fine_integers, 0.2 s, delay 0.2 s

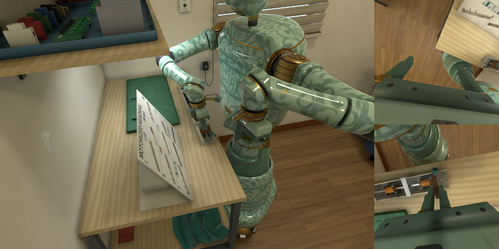R 301 45 88, -17 2 -98, 12 99 0, 13. L 310 385 247, 0 1 -100, 0 -100 -1, 110. Base. Camera 639 789 735, -26 -75 -61, -93 37 -6
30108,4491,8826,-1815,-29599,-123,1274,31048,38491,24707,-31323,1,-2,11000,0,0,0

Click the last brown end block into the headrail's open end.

29944,7281,8878,-2154,-29534,-263,0,31036,38460,24719,-31336,2,-7,11000,-1,2,-1
